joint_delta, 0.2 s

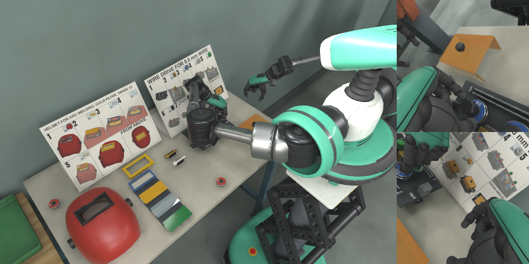R joints 78 55 -92 119 50 -55 48, 456 -100 151, 0 1 -100, 89 45 0, 32, tips 15 14 124, 15 79 125, 6 44 74, -10 40 66, -21 39 59. L joints 79 31 -94 67 121 -75 -92, 483 96 105, 0 2 -100, 50 87 1, 19, tips 16 -24 124, 16 -70 126, 7 -44 64, -10 -43 57, -22 -41 51. Torso joints 365. Base. Camera -216 739 1032, 54 -41 -73, -61 -79 0

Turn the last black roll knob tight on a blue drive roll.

R500501500500500501499501t500499500i500500500m500499499r500500500l501500499 L512613468674438729815501t500501500i500498500m499501507r500502506l501501504 B500500500
